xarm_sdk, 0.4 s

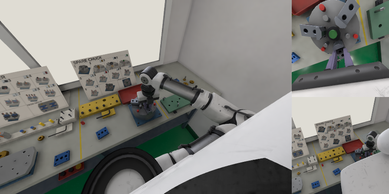R 549 -196 976, 0 0 -100, -17 -99 0, 21. Base. Head -26 49. Camera 240 -34 1456, 60 -29 -75, -44 -90 0
arm.set_servo_cartesian([548.6, -196.2, 976.1, -179.9, -0.2, -9.6])
arm.set_gripper_position(160)
base.move(0.0, 0.0, 0.0)
head.move(-25.8, 48.6)

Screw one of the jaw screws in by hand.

arm.set_servo_cartesian([549.2, -198.5, 975.9, -179.9, -0.2, 9.1])
base.move(-0.1, 0.1, 0.0)
